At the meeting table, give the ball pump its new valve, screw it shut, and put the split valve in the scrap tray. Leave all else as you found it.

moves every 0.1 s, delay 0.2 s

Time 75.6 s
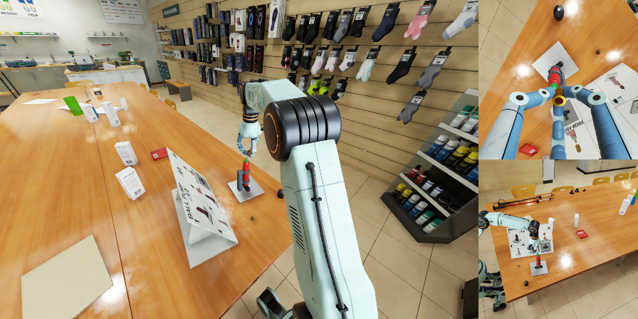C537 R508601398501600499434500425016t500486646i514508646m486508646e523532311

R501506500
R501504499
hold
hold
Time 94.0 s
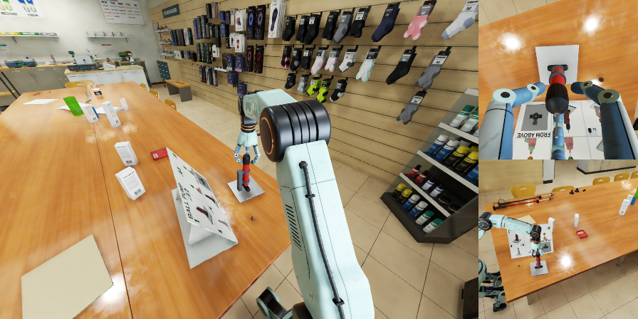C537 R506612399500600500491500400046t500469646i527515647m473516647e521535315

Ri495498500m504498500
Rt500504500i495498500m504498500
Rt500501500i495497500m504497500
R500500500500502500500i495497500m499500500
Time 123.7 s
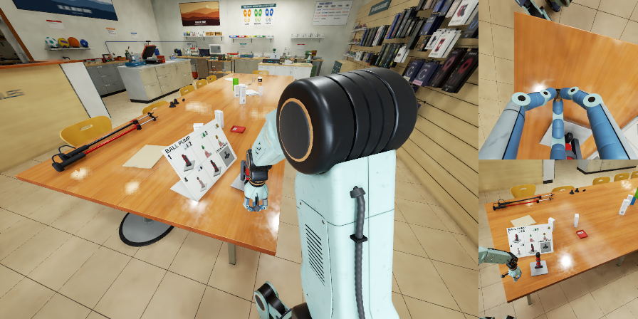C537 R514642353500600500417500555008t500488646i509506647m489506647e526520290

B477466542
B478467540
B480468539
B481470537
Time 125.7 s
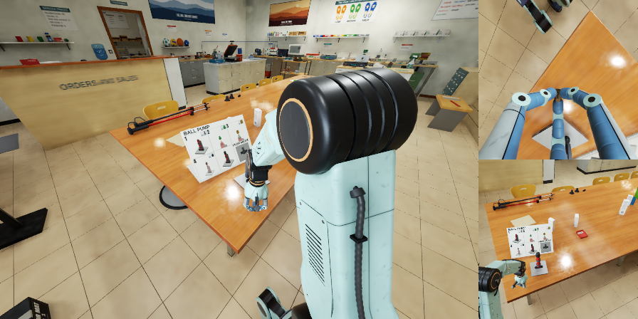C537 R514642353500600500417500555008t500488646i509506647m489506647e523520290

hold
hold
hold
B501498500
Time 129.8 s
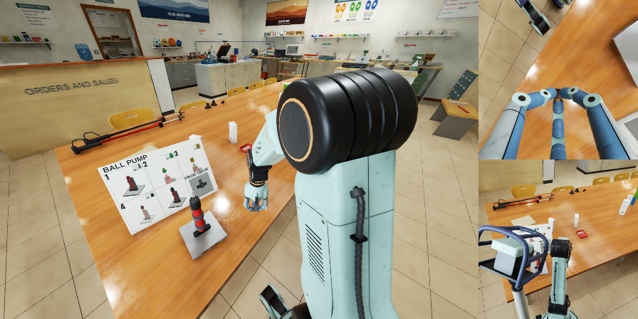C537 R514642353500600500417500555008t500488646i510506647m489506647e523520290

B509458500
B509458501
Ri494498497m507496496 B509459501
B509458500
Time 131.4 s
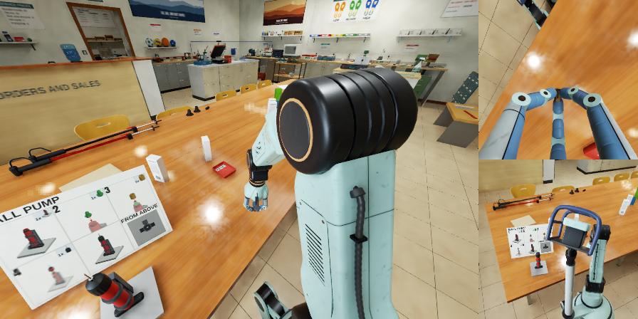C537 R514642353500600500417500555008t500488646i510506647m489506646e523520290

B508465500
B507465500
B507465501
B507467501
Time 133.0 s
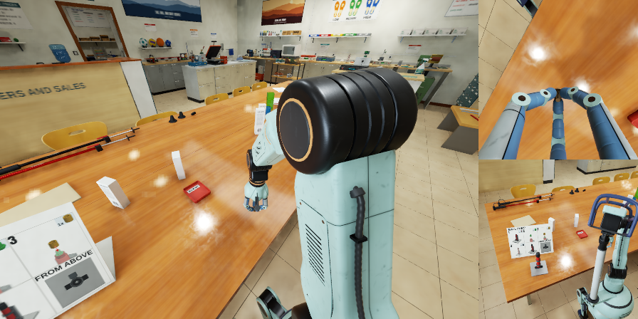C537 R514642353500600500417500555008t500488646i510506647m489506646e523520290

B504482500
B503484500
B503485500
B503486500
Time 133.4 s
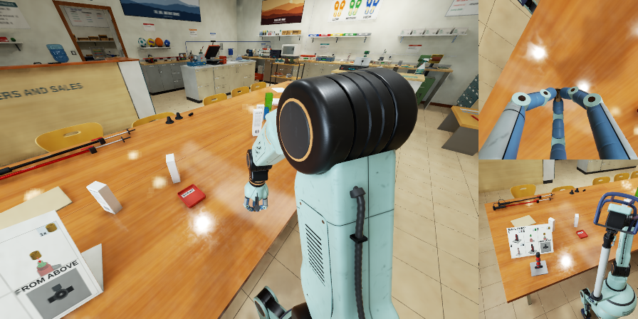C537 R514642353500600500417500555008t500488646i510506647m489506646e523520290

B503488500
B502490500
B502491500
B502492500
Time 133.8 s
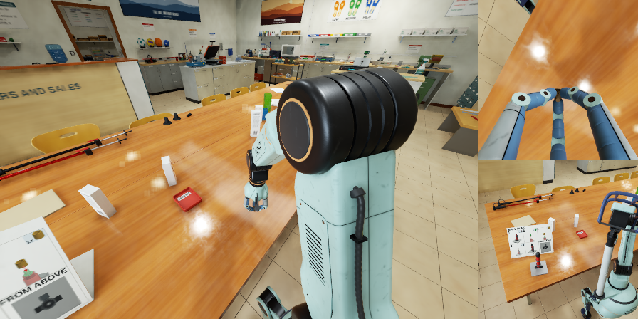C537 R514642353500600500417500555008t500488646i510506647m489506646e523520290

B501494500
B501496500
B501497500
hold
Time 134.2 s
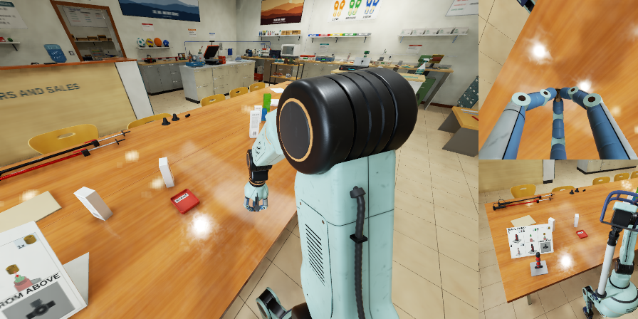C537 R514642353500600500417500555008t500488646i510506647m489506646e523520290

hold
hold
R494500501
R486500505
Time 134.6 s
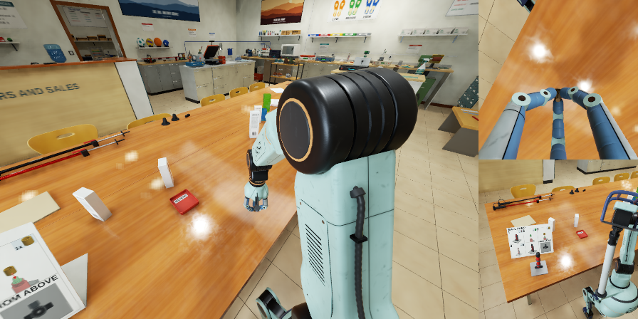C537 R514642353500600500417500555008t500488646i510506647m489506646e523520290

R473500510
R462501513
R452501514
R446500513
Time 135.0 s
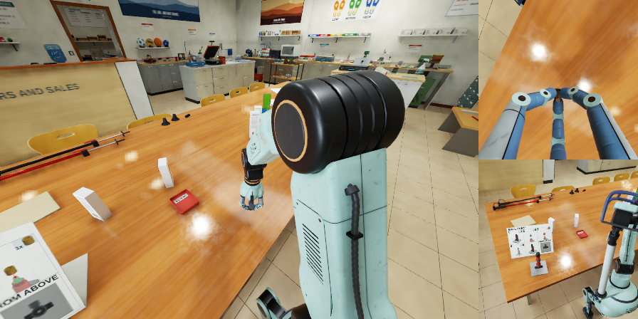C537 R508642355500600500417500555008t500488646i510506647m489506646e522521292

R445499513t500504497i493498497m507495496
R445499514t500505497m508495495
R445500515t500506497i491497496m509495495
R446501515
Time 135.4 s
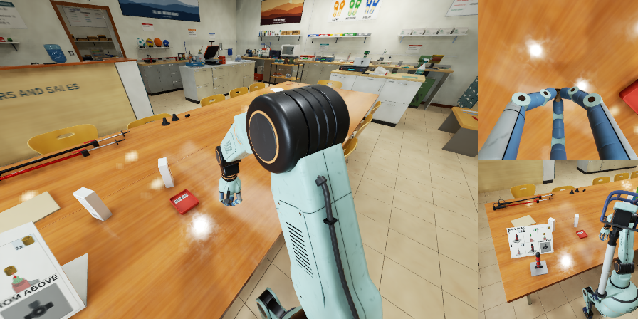C537 R485642361501600500417501555008t500488646i510506647m489506646e514526299

R448501513
R449500512m508495496
R450500511
R448501512
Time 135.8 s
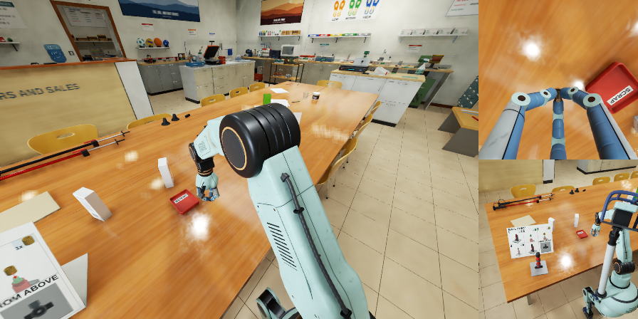C537 R462642367501600500417501555007t500488646i510506647m489506646e503535306

R446502514m509494495
R448505515
R461518514
R477531511
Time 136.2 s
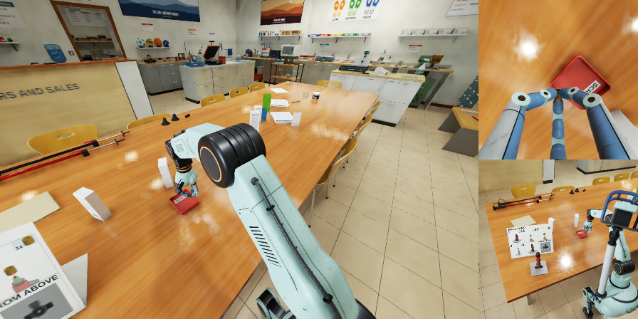C537 R439642373501600500417501556007t500489646i509506647m489506647e492547312

R490531506
R498524502
R500517500t499504499i493498497m508496496
R500512499t499502499i495498498m507497497
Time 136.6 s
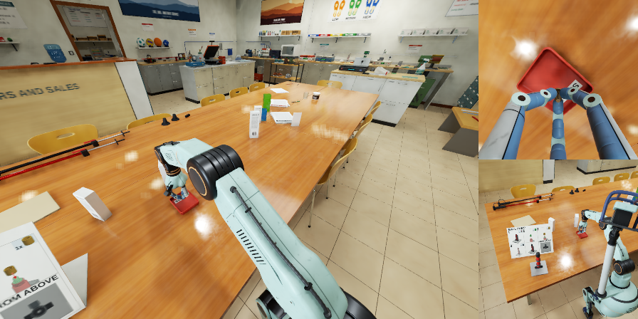C537 R428652377501600500417501555007t500489646i509506647m489506647e484562317

R500506499m507496496
Ri494498497
Rt499504498m508495496
Rt499505498i493497496m509495495
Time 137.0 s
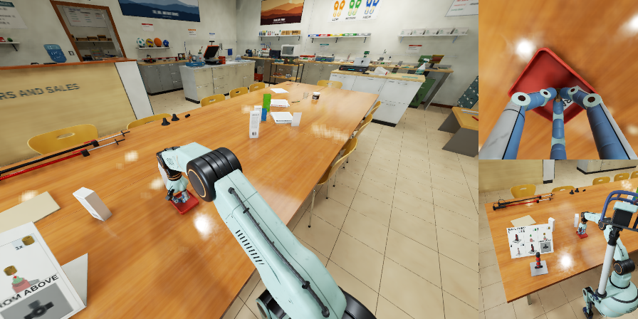C537 R427657377500600500417500555008t500488646i509506647m489506647e483563318

Rt500504498i494498497m507496496
Rt500501499i498499499m502499499
R500501500t500499500i501501500m499501500
Rt500496500i503502500m497502500
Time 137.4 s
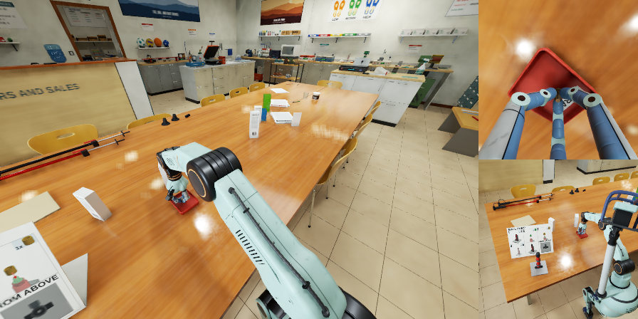C537 R427657377500600500417500555008t500488646i509506647m489506646e483563318

R500500500t500495500i505503500m495503500
R500494500t500486501i515508500m488507500
R499485500t500489501i512507500m490506500
R500473501i508505500m493504500
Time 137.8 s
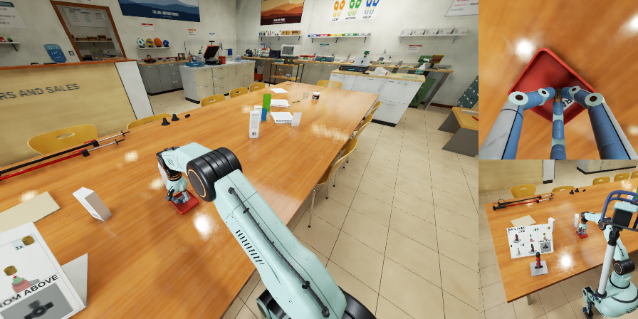C537 R427658377500600500417500555014t500485646i512507647m486508646e483563318

R501463501
R505458497
R510459491
R516468482
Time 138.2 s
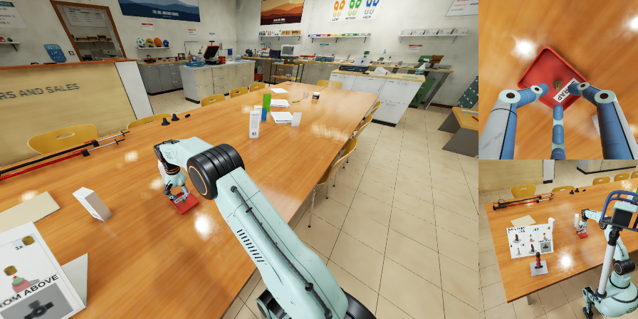C537 R427647377500600500417500555037t500474647i523514647m477513646e484559316

R521477475
R524482471
R524485473
R519489479
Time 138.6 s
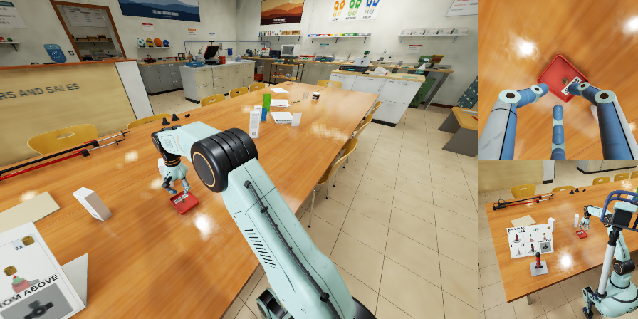C537 R434633370500600501417499555037t500474647i523514647m477513646e491545309

R513493486
R506497494
hold
hold
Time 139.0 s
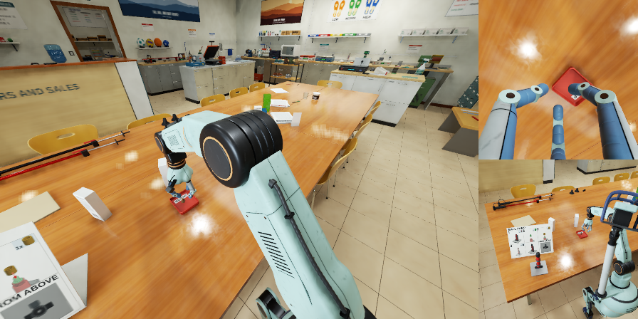C537 R442628361500600501417499555037t500474647i523514647m477513646e498535301

hold
hold
hold
hold
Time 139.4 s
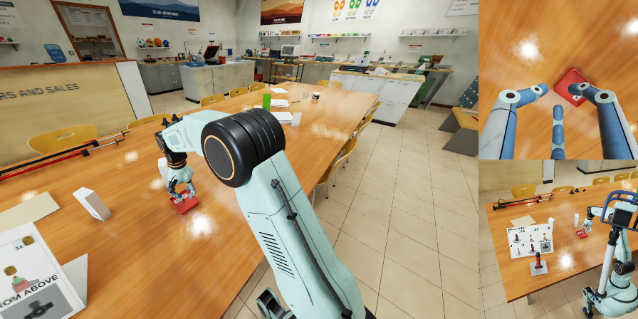C537 R443628360500600500417500555037t500474647i523514647m477513646e499535301

hold
hold
hold
hold
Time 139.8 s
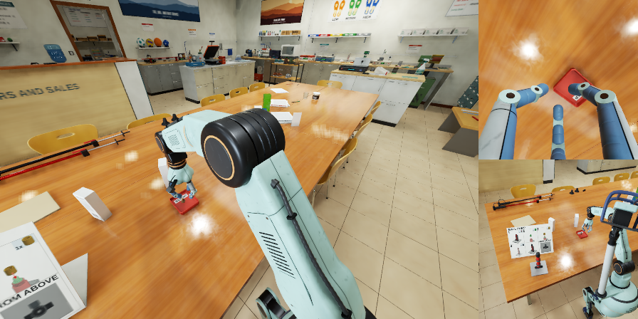C537 R442628360500600500417500555037t500474647i523514647m477513646e498535301

hold
hold
hold
hold
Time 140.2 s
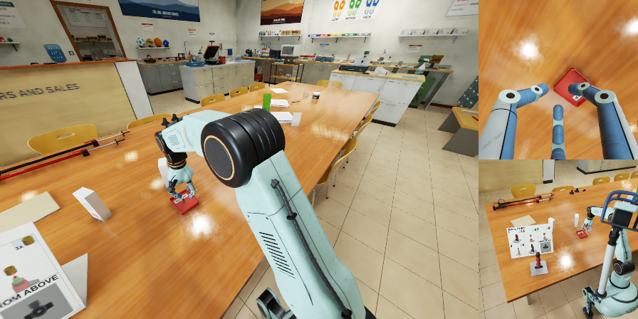C537 R442628361500600500417500555037t500474647i523514647m477513646e498535301

done
